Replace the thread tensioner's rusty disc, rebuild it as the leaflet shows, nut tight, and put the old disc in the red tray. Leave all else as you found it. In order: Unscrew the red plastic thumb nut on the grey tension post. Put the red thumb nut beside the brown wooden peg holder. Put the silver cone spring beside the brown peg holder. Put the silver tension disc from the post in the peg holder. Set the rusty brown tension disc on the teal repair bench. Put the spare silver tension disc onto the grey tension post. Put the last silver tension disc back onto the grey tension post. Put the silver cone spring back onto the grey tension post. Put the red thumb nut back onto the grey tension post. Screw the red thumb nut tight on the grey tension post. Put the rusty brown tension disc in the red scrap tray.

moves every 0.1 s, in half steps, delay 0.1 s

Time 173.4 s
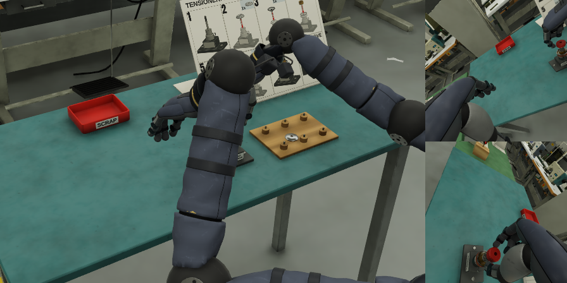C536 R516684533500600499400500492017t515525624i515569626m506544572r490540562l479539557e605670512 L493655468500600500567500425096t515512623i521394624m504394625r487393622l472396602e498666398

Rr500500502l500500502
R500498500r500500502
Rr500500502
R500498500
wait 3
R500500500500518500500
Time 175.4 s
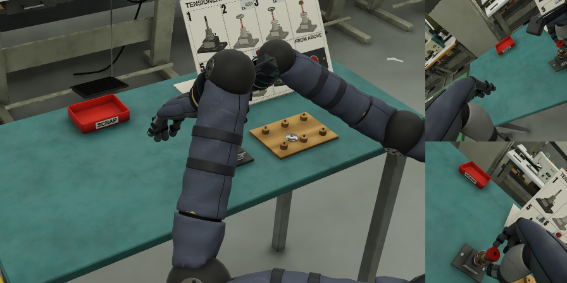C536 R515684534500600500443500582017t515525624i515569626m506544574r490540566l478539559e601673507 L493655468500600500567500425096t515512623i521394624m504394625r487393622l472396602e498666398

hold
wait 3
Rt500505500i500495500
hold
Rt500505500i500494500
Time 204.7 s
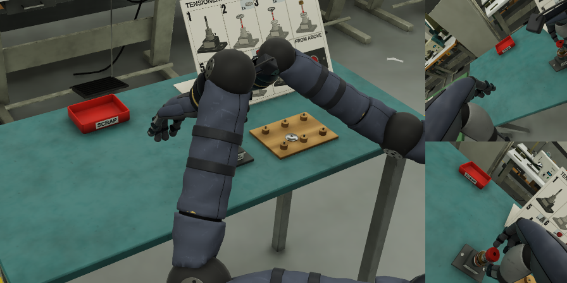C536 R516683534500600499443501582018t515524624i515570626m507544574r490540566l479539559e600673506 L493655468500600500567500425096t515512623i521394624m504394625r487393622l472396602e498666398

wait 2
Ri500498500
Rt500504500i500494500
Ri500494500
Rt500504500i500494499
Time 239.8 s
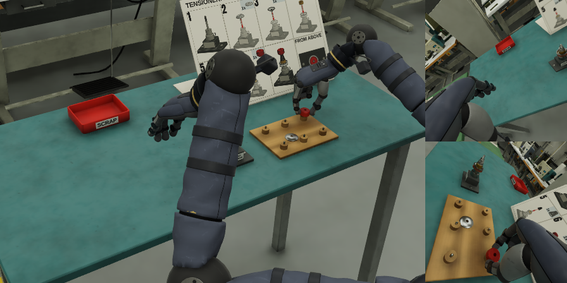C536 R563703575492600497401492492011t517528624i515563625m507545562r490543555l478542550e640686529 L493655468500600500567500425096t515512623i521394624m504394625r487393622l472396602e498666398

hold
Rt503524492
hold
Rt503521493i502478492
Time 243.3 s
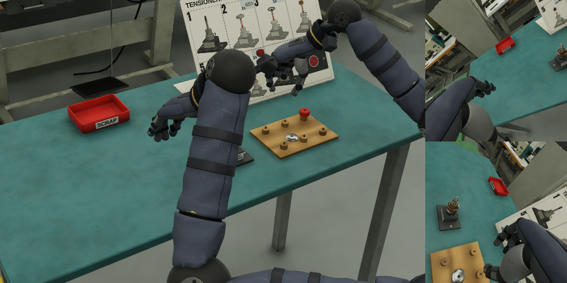C536 R544678559496600499404496527022t515521624i516572625m506544574r490540566l479539560e626677526 L493655468500600500567500425096t515512623i521394624m504394625r487393622l472396602e498666398

R434490437500526497500
R437490441500524497500
R439492444500524497500
R442490447500522497500
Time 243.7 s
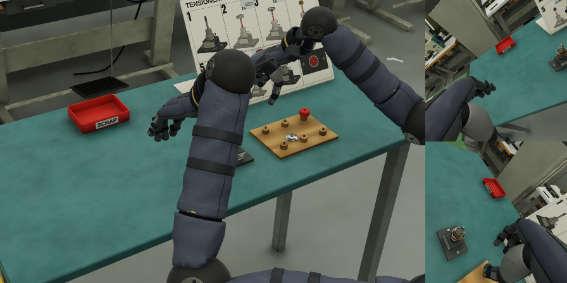C536 R529676546498600500411499545022t515521624i516572625m506544574r490540566l479539560e615674519 L493655468500600500567500425096t515512623i521394624m504394625r487393622l472396602e498666398

R448494452500518497500
R459508461
R470526473
R483536488
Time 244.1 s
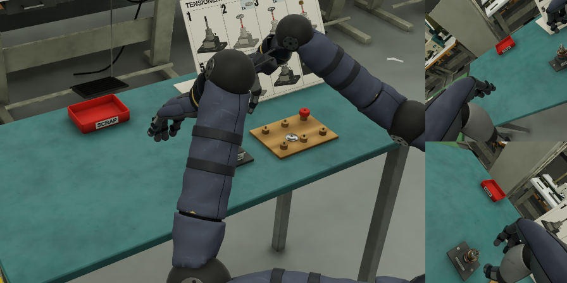C536 R518676535500600500417500556022t515521624i516572625m506544574r490540566l479539560e605670512 L493655468500600500567500425096t515512623i521394624m504394625r487393622l472396602e498666398

R493536498
R500526500
R500516500
hold
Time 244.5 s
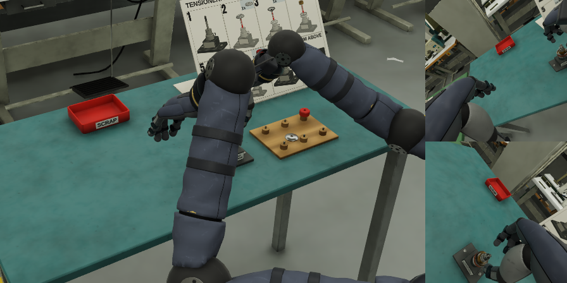C536 R516683534500600500417500556022t515521624i516572625m506544574r490540566l479539560e605674511 L493655468500600500567500425096t515512623i521394624m504394625r487393622l472396602e498666398

hold
hold
R502504499t500505500i500497500
R502508499
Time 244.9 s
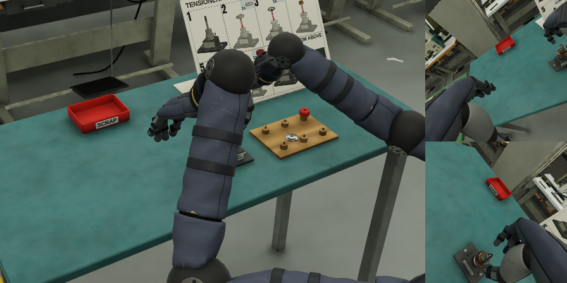C536 R515684534500600500417500556022t515521624i516572625m506544574r490540566l479539560e605675511 L493655468500600500567500425096t515512623i521394624m504394625r487393622l472396602e498666398

R502514499t500505500i500497500
R503516500i499497500
R503518500i499497500
R500516500t500504499i500497499m500500499r500500499l500500499
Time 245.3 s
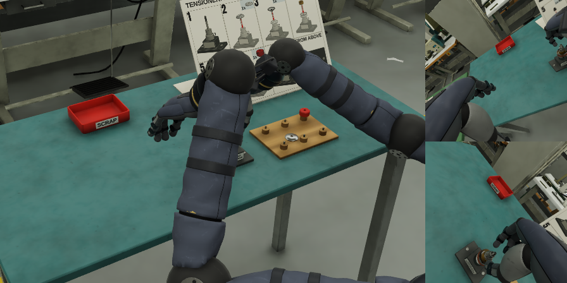C536 R516687534500600500417500556014t516527624i515569625m506544574r490540566l479539560e605677511 L493655468500600500567500425096t515512623i521394624m504394625r487393622l472396602e498666398

R499514498t499500500i500498500m499500500r499500500l500501500
R500510500t500503500i501498500
Rt500505499i501495499m500500497r500500497l500501498
Rt500499500i499500500m501500500r501500500l500499500
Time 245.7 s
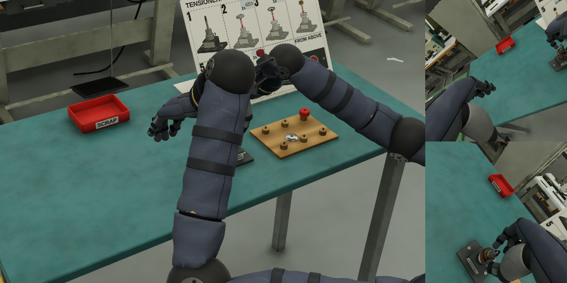C536 R516690534500600500417500556011t515529624i516566625m506543574r490540566l478540559e606679511 L493655468500600500567500425096t515512623i521394624m504394625r487393622l472396602e498666398

Ri499501501m500500501r500500501
Rm500500502l500500501
Rt500503500i500498500
Ri501494500l501500500
Rt500504500
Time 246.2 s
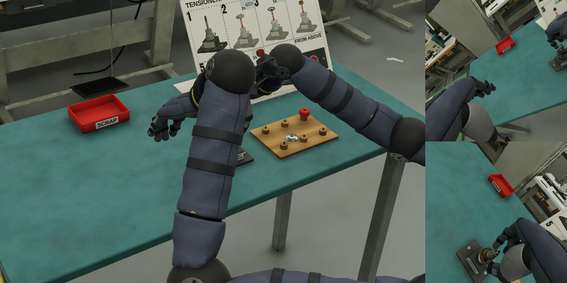C536 R516690534500600500417500556011t515529624i515566626m506543574r490540566l478539559e606679511 L493655468500600500567500425096t515512623i521394624m504394625r487393622l472396602e498666398

Rt499503500i500495500
Rt500499500i500499499
Rt500503499i500495498m500500499r500500499l500500499
Rt501505498i501494498m500500497r500500497l500500498
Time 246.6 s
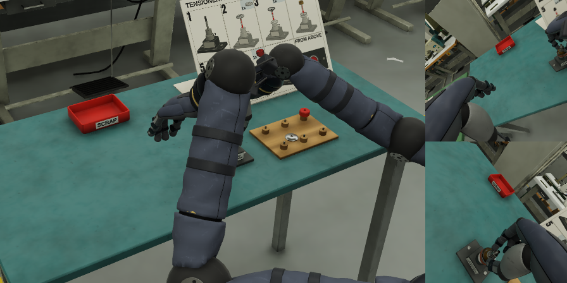C536 R516690534500600500417500556006t515531624i516561626m506543574r490540566l479539559e606679511 L493655468500600500567500425096t515512623i521394624m504394625r487393622l472396602e498666398

Rl501500497
Rm500500497r500500497
Rm500500497r500500497l501500497
Rm500500497
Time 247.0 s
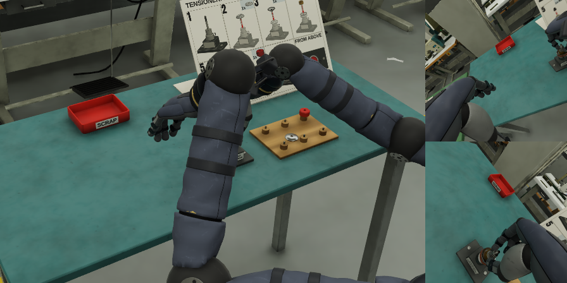C536 R516690534500600500417500556005t515532624i516560625m506544571r490540563l479539557e606679511 L493655468500600500567500425096t515512623i521394624m504394625r487393622l472396602e498666398

Rm500500497r500501498l500501498
hold
hold
R500496500m500500499r500501499l500501499
R500492500
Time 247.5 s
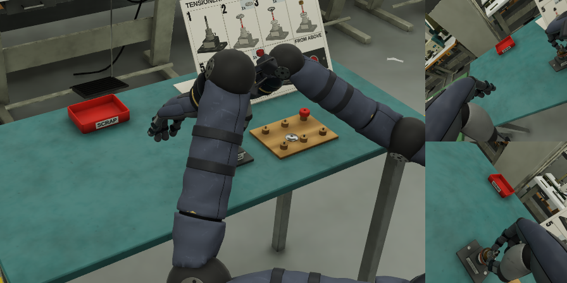C536 R516690534500600500417500556005t515532624i516560625m507544567r490540560l479540554e606679511 L493655468500600500567500425096t515512623i521394624m504394625r487393622l472396602e498666398

R500486500
R500480500
R500470500
R500464500
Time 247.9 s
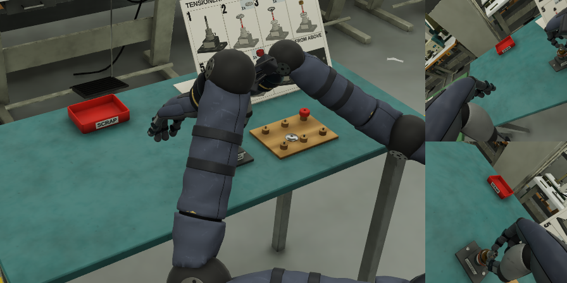C536 R516687534500600500417500556005t515532624i516560625m507544567r490541560l479541553e605677511 L493655468500600500567500425096t515512623i521394624m504394625r487393622l472396602e498666398

R503458500
R507456502
R520466509
R535478518e524496524
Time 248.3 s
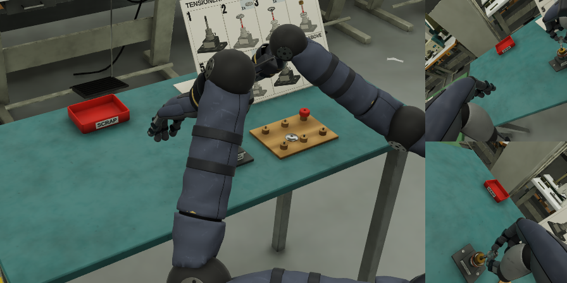C536 R516678534500600500417500556005t515532624i516560625m507544567r490541560l479541553e604672511 L493655468500600500567500425096t515512623i521394624m504394625r487393622l472396602e498666398

R548492525e539510533
R555504527e548510541
R558512528e565506548
R560512526e562508542
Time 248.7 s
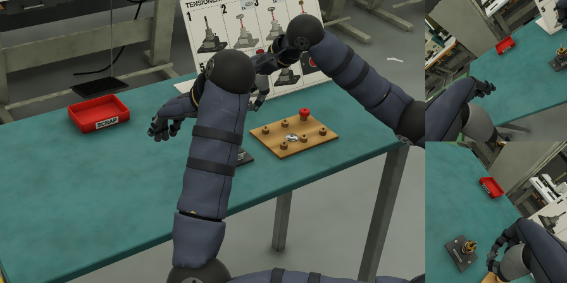C536 R526676539500600500417500556005t515532624i516560625m507544567r490541560l479541553e612673518 L493655468500600500566500425096t515512623i521394624m504394625r487393622l472396602e498666398

R560512526e555520530
R560514526e550524524
R561512528
R564512528
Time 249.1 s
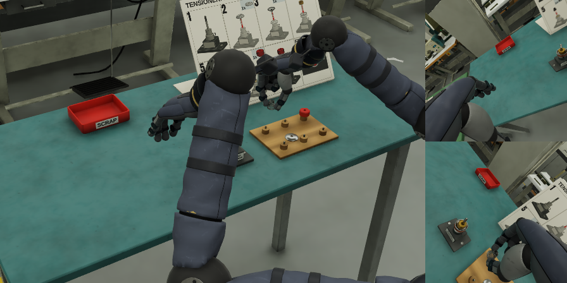C536 R539679544500600500417500556005t515532624i516560625m507544567r490541560l479541553e625676525 L493655468500600500567500425096t515512623i521394624m504394625r487393622l472396602e498666398

R564510528
R562510529
R562512529
R562512529
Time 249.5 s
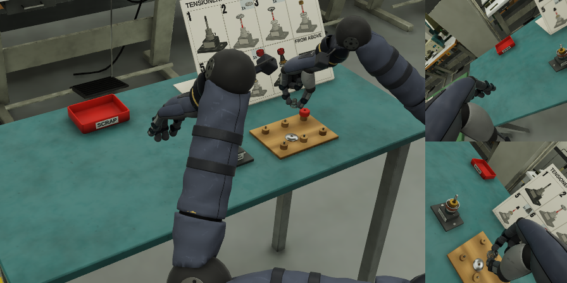C536 R553681551500600500417500556005t515532624i516560625m507544567r490541560l479541553e637681529 L493655468500600500566500425096t515512623i521394624m504394625r487393622l472396602e498666398

R560512526
R557514523
R549522520
R539532517
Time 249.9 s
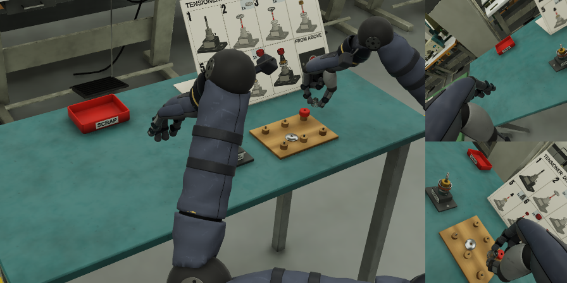C536 R566684556500600500417500556005t515532624i516560625m507544567r490541560l479541553e648685531 L493655468500600500566500425096t515512623i521394624m504394625r487393622l472396602e498666398

R526540513
R512542508
R504540505
R501536502
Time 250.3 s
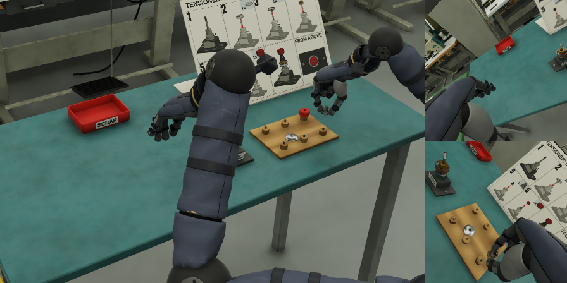C536 R572692559500600500417500556005t515532624i516560625m507544567r490541560l479541553e656690530 L493655468500600500567500425096t515512623i521394624m504394625r487393622l472396602e498666398

R500530500
R500524500
R501516502
R501508502
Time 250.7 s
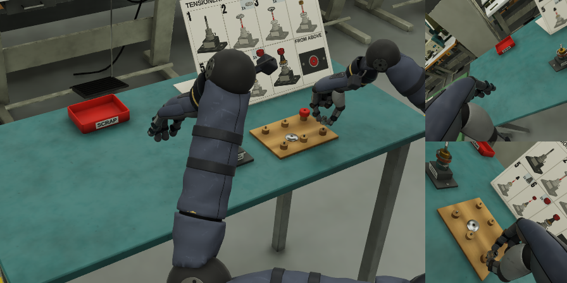C536 R572699560500600500417500556005t515532624i516560625m507544567r490541560l479541553e658693529 L493655468500600500567500425096t515512623i521394624m504394625r487393622l472396602e498666398

hold
hold
R500500500
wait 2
R500502500
R502504499
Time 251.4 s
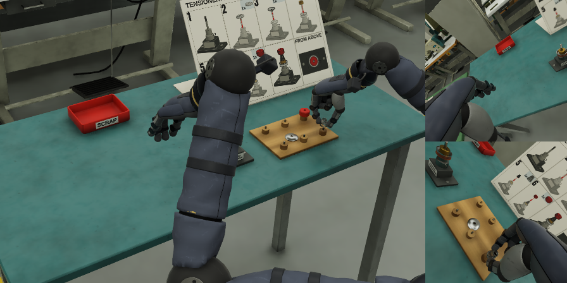C536 R573700560500600500417500556005t515532624i516560625m507544567r490541560l479541553e658694529 L493655468500600500567500425096t515512623i521394624m504394625r487393622l472396602e498666398

R502504499
R502506499
R502508499
R501508502
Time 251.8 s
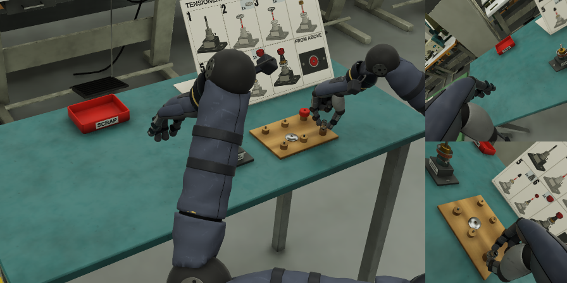C536 R573702560500600500417500556005t515532624i516560625m507544567r490541560l479541553e659694528 L493655468500600500567500425096t515512623i521394624m504394625r487393622l472396602e498666398

R501506502
R500506500
R500504500
R500502500
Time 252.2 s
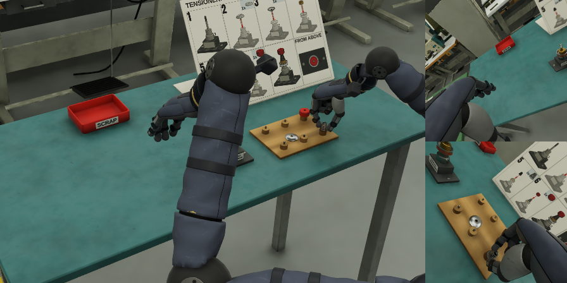C536 R573703560500600500417500556005t515532624i516560625m507544567r490541560l479541553e660695528 L493655468500600500567500425096t515512623i521394624m504394625r487393622l472396602e498666398

R500502500
hold
hold
hold
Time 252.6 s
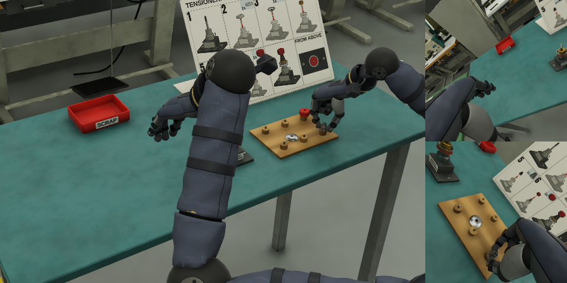C536 R573704560500600500417500556005t515532624i516560625m507544567r490541560l479541553e660695528 L493655468500600500567500425096t515512623i521394624m504394625r487393622l472396602e498666398

Rt500502500i500498500
Rt501500500i500499500
Rt500499500i500501500
Rt500497500i500503500
Rt500496500i500504500
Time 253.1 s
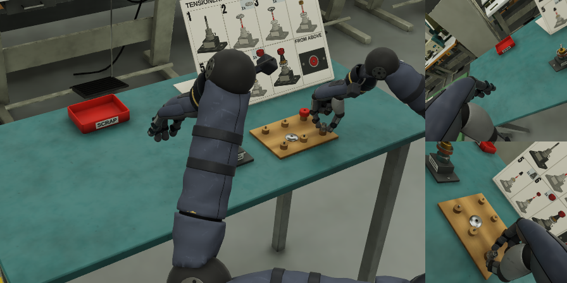C536 R573704560500600500417500556007t516531624i516561625m507544567r490541560l479541553e660695528 L493655468500600500567500425096t515512623i521394624m504394625r487393622l472396602e498666398

Rt500492500i500509500m500500502r500500502l500500501
Rt500490500i500512500m500500505r500499503l500498503
Rt499491500i499510500m500500505r500498503
Rt500495500i499506500m500500504r500499503l501499503
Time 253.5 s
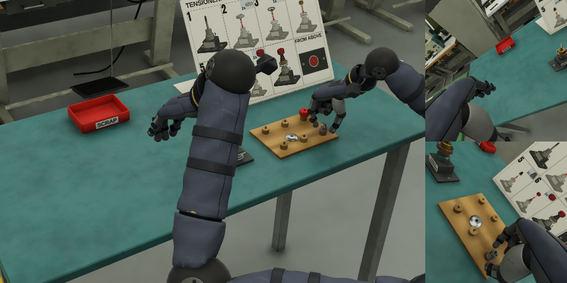C536 R573704560500600500417500556019t515523624i516570625m507544569r490541561l478540555e660695528 L493655468500600500567500425096t515512623i521394624m504394625r487393622l472396602e498666398

Rm500500503
Rr500500502l500500502
Rr500500502l500500502
hold
Rt500499500r500501501
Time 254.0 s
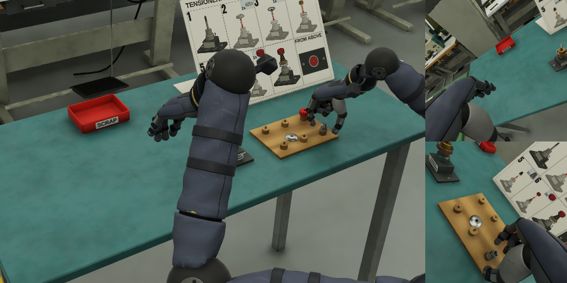C536 R573704560500600500417500556027t515518624i515576625m507544574r490540566l479539559e660695528 L493655468500600500567500425096t515512623i521394624m504394625r487393622l472396602e498666398

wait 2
R500494500
R500488500
R500478500
R500468500
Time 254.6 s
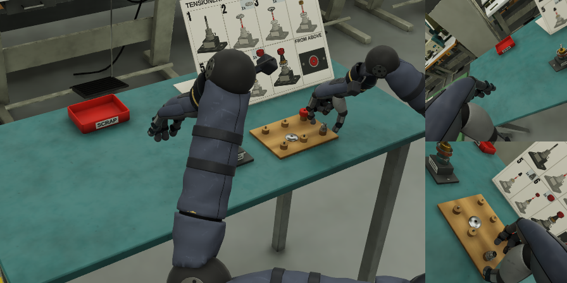C536 R573702560500600500417500556028t515517624i515576625m507544574r490540566l479539559e659695528 L493655468500600500567500425096t515512623i521394624m504394625r487393622l472396602e498666398

R500456500
R499448498
R492440496498500501500
R481438489495500504500
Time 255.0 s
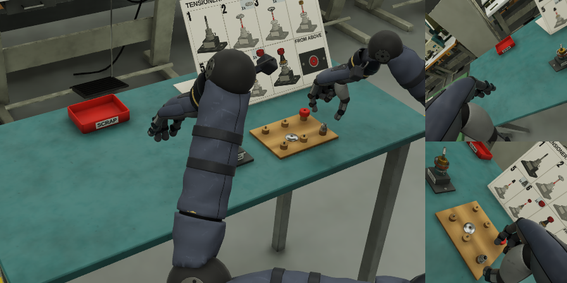C536 R573692560500600500417500556028t515517624i515576625m507544574r490540566l479539559e657690530 L493655468500600500567500425096t515512623i521394624m504394625r487393622l472396602e498666398

R462444482495500504500
R447456476495500504500
R435470470495500504500
R428480468497500505500
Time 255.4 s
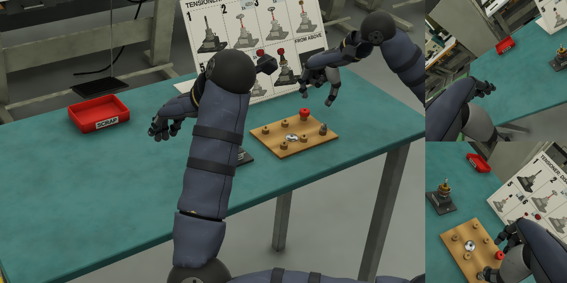C536 R563681556497600496417500556028t515517624i515576625m507544574r490540566l479539559e647684531 L493655468500600500567500425096t515512623i521394624m504394625r487393622l472396602e498666398

R424486466497500505500
R423488465497500505500
R420486462495500507500e442480482
R420484462495500507500e441474481
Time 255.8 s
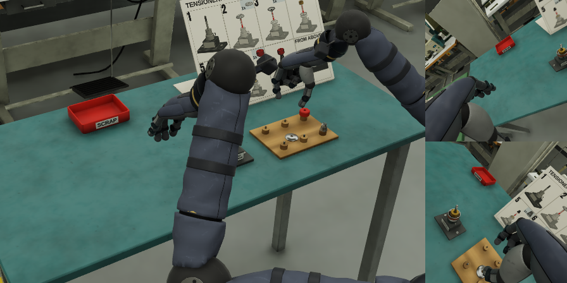C536 R546678548493600493417499556028t515517624i515576625m507544574r490540566l479539559e633680528 L493655468500600500567500425096t515512623i521394624m504394625r487393622l472396602e498666398

R423486462495500504500
R424488463495500504500
R427488467497500505500
R429490470497502505500
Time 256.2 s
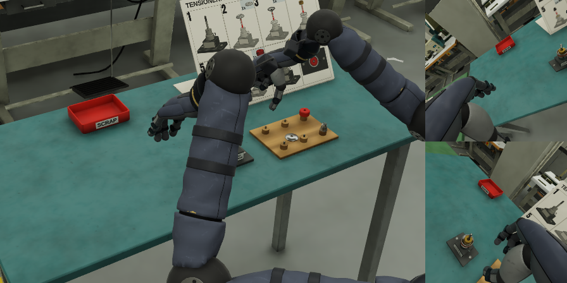C536 R529675540491599488417499556028t515517624i515576625m507544574r490540566l479539559e620674523 L493655468500600500567500425096t515512623i521394624m504394625r487393622l472396602e498666398

R437500473
R450514479500500503500
R469534487
R488546494
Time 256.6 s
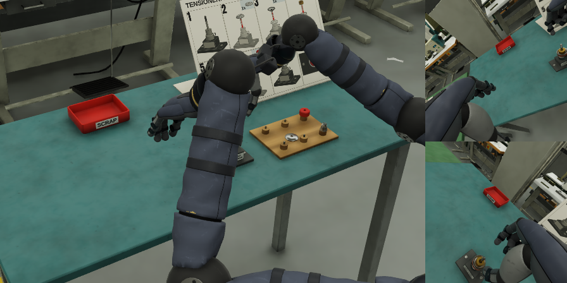C536 R516676534489598487417498556028t515517624i515576625m507544574r490540566l479539559e610671517 L493655468500600500567500425096t515512623i521394624m504394625r487393622l472396602e498666398

R500546500
R503538503
R503526500
R502514499
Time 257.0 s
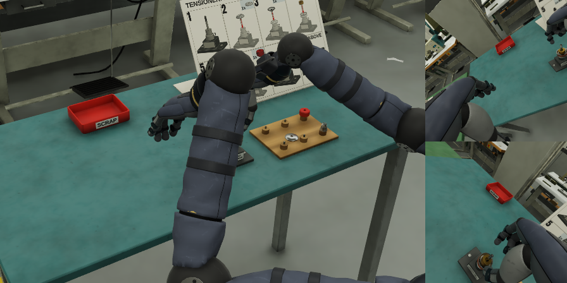C536 R515685534488598487417498556028t515517624i515576625m507544574r490540566l479539559e611677516 L493655468500600500567500425096t515512623i521394624m504394625r487393622l472396602e498666398

R500506500
hold
hold
hold
R502504499t500502500i500497500
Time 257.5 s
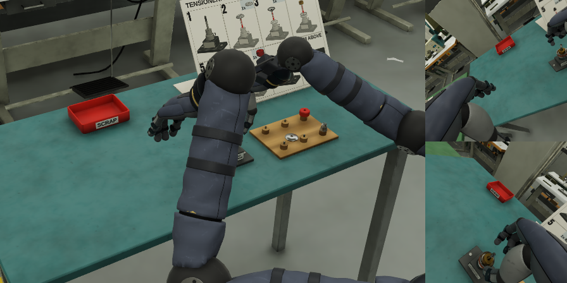C536 R515687534488598487417497556028t515517624i515576625m507544574r490540566l479539559e611678516 L493655468500600500567500425096t515512623i521394624m504394625r487393622l472396602e498666398

R502508499t500506500i500494499m500500498r500500498l500500498
R502514499t500502500i500498500m499500500r499500500l500500501
R502520499i500501500r500500501l500500501
R502522499r500500501
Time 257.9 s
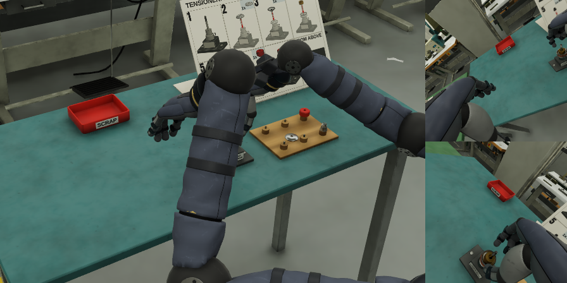C536 R516689534488598487417497556023t515520624i515572625m506543573r490540565l479539559e612679516 L493655468500600500567500425096t515512623i521394624m504394625r487393622l472396602e498666398

R502520499m500500501
R502516499
R500512500
hold
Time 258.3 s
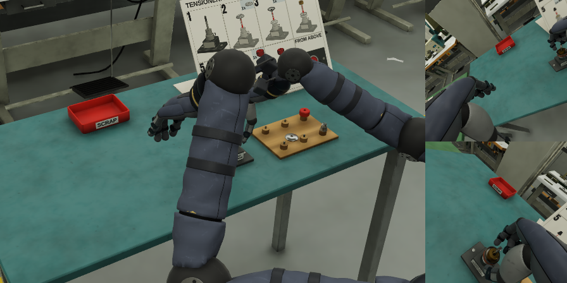C536 R516693534488598487417497556025t515519624i515574625m506543574r490540566l479539560e613682516 L493655468500600500567500425096t515512623i521394624m504394625r487393622l472396602e498666398

hold
hold
Rt500504500i500496500
R500500497
Rt500504500i500496500
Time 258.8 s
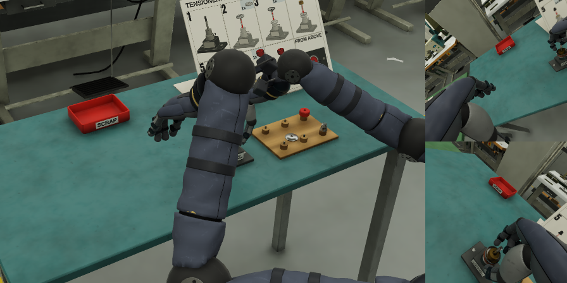C536 R516694534488598487417497556022t515521624i515572625m506543574r490540566l479539560e613683516 L493655468500600500567500425096t515512623i521394624m504394625r487393622l472396602e498666398

Rt500503500i500496500
Rt500503500i500496500
Ri499500500
Ri500497499
Rt500505499i501493498m500500497r500500497l500500498
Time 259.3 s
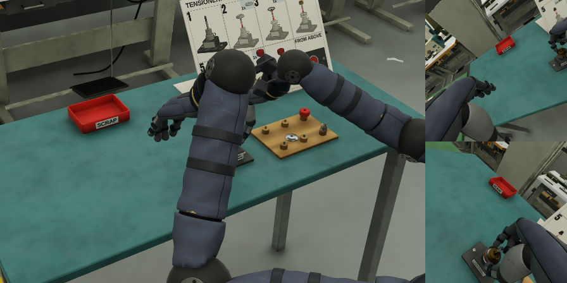C536 R516694534488598487417497556018t515524624i515570626m506543574r490540566l479539560e613683516 L493655468500600500567500425096t515512623i521394624m504394625r487393622l472396602e498666398

Rl501500497
Rt500506499m500500497r500500497
Rm500500497r500500497l501501497
Rm500500497r500500497
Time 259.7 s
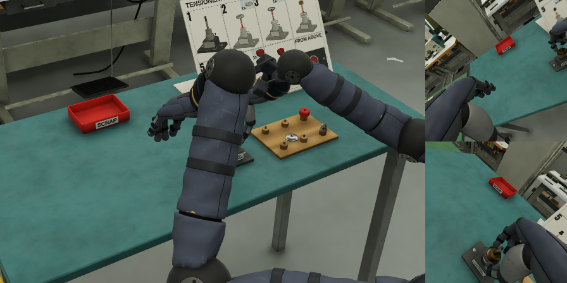C536 R516694534488598487417497556017t515525624i516569625m506543571r490540563l479539557e613683516 L493655468500600500567500425096t515512623i521394624m504394625r487393622l472396602e498666398

Rm500500497r500500497l500500498
Rm500500497r500500497l500500498
hold
Rt501506499m500500497r500501498l500501498
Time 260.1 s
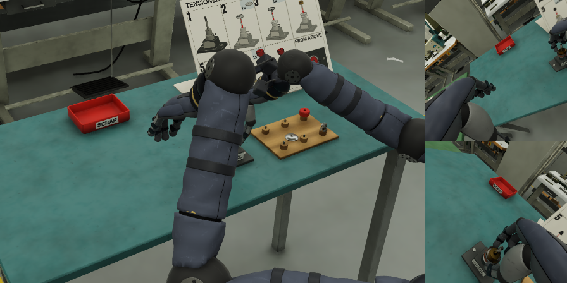C536 R516694534488598487417497556017t515525624i516569625m506544567r490540559l479540554e613683516 L493655468500600500567500425096t515512623i521394624m504394625r487393622l472396602e498666398

hold
hold
R500498500m500501499r499502499l500501500
R500496500
R500490500
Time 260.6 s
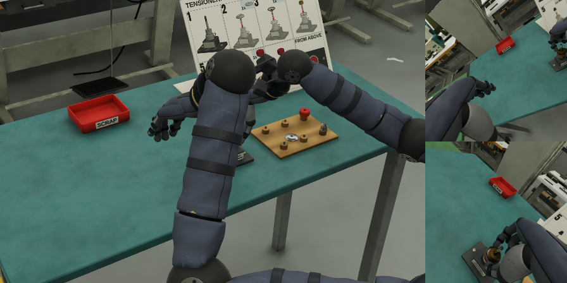C536 R516694534488598487417497556017t515525624i515569625m506544564r490542557l478541552e613683516 L493655468500600500567500425096t515512623i521394624m504394625r487393622l472396602e498666398

R500488500
R500486497
R500484497
R500484500
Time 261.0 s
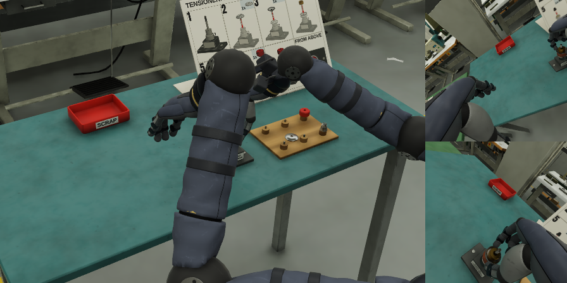C536 R516691533488598487417497556017t515525624i515569625m506545564r490543557l478542552e612682516 L493655468500600500567500425096t515512623i521394624m504394625r487393622l472396602e498666398

R503484500
R502486499
R500486500
R500490500
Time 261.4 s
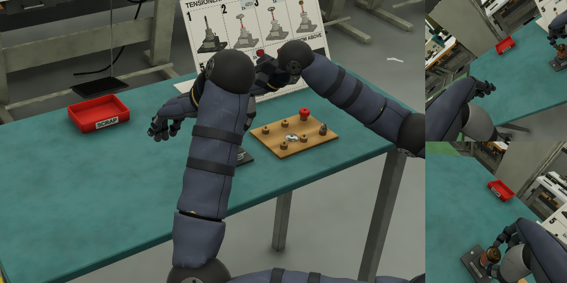C536 R516688533488598487417497556017t515525624i515569625m506545564r490543557l478542552e612680516 L493655468500600500567500425096t515512623i521394624m504394625r487393622l472396602e498666398

R500492500
hold
hold
hold
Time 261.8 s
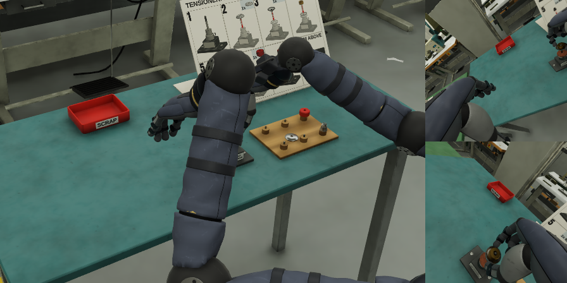C536 R516687533488598487417497556017t515525624i515569625m506545564r490543557l478542552e611679516 L493655468500600500567500425096t515512623i521394624m504394625r487393622l472396602e498666398

R502496499
R502492499
R503486500
R503480500
R501474502
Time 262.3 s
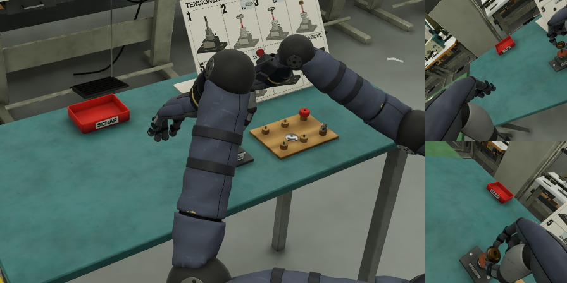C536 R516685534488598487417497556017t515525624i515569625m506545564r490543557l478542552e611678516 L493655468500600500567500425096t515512623i521394624m504394625r487393622l472396602e498666398

R503470503
R511474514
R520482525
R526492533
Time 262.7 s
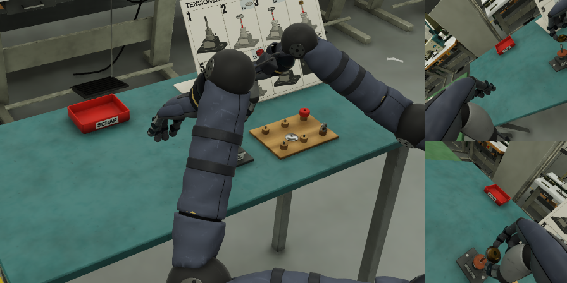C536 R517679536488598487417497556017t515525624i515569625m506545564r490543557l478542552e611674516 L493655468500600500567500425096t515512623i521394624m504394625r487393622l472396602e498666398

R529500536e528502519
R530506537e526502520
R530506540
R533506540
